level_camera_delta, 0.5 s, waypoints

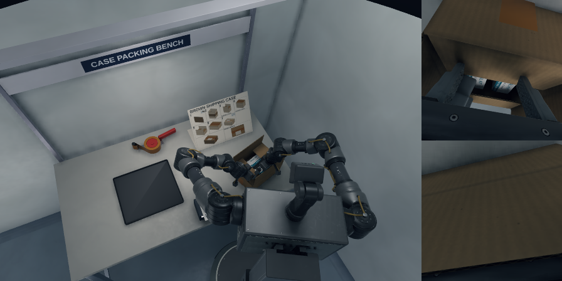R 343 1534 828, -13 98 16, -76 1 -65, 110. L 257 1537 797, 44 82 38, -65 0 76, 76. Base. Camera 1649, 1 83 55, 100 -2 0

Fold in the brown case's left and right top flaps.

R500522500499500501499 L497481496495501500460 B500500500
